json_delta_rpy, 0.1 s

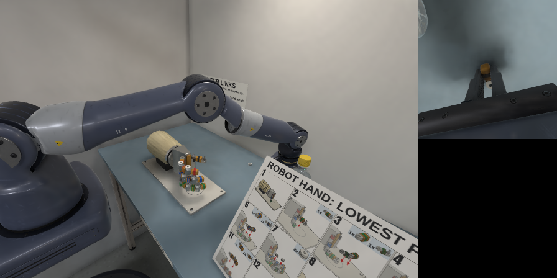R 723 -247 24, 18 1 -98, -6 100 0, 15. Base. Camera 121 -472 500, 60 66 -46, 75 -66 3

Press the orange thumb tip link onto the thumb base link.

{"arm": {"position": {"x": -0.1, "y": -0.2, "z": 9.8}, "grip": 0.00}}
